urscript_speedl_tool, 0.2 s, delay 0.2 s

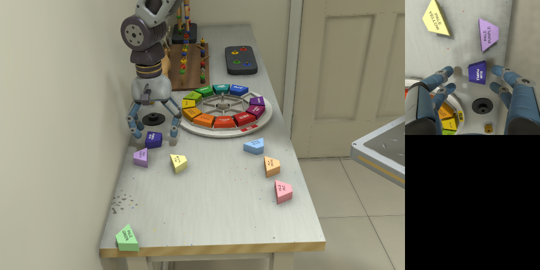R -138 505 833, 0 100 0, -100 0 2, 70, tips 18 -43 146, 18 43 146, -18 42 146, -18 -42 146. Base. Camera 550, -2 54 84, 100 5 0

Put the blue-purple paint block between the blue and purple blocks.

speedl(in_tool([-0.002, 0.000, 0.029, 0.00, 0.00, 0.00]), a=5)
rq_move(114)
set_thumb([0.000, 0.000, 0.000])
set_index([0.000, 0.000, 0.000])
set_middle([0.000, 0.000, 0.000])
set_ring([0.000, 0.000, 0.000])
set_base([0.000, 0.000, 0.00])
